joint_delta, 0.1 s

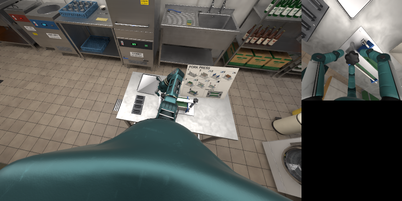R joints 9 38 59 39 -111 76, 557 -12 144, 0 1 -100, 26 -97 -1, 48, tips 0 -32 152, 28 16 153, -28 16 152. Torso joints 838. Base. Camera 94 11 865, 47 8 -88, 17 -99 0

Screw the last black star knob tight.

R500501498500502501493t500505500i495497500m504498500 B500500500
